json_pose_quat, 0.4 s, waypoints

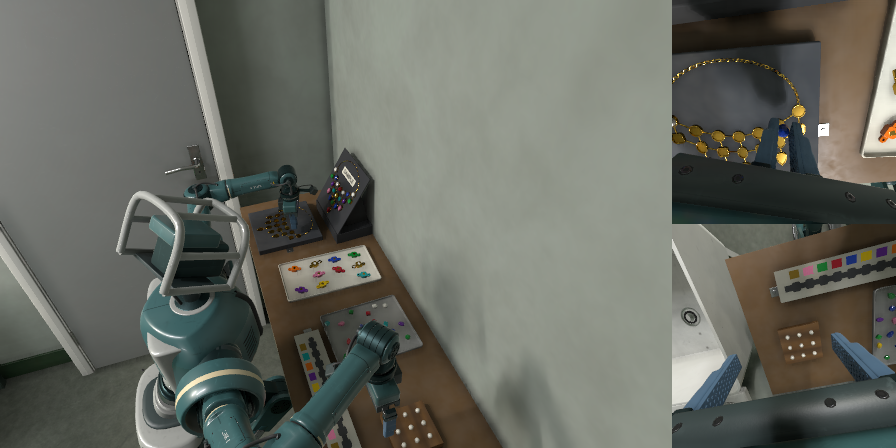R 353 -326 237, 0 0 -100, 0 100 0, 110. L 370 524 66, 1 -1 -100, -30 -95 1, 14. Base. Camera 157 -792 1124, 21 75 -63, 95 -31 -5
{"right": {"position": [0.353, -0.326, 0.237], "rotation": [0.000, 0.000, 1.000, 0.001], "gripper": 0.110}, "left": {"position": [0.370, 0.524, 0.066], "rotation": [0.005, 0.988, -0.153, 0.004], "gripper": 0.014}, "base": [0.000, 0.000, 0.000]}

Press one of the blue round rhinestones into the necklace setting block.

{"left": {"position": [0.365, 0.626, 0.065], "rotation": [0.002, 0.999, -0.035, 0.005], "gripper": 0.000}}
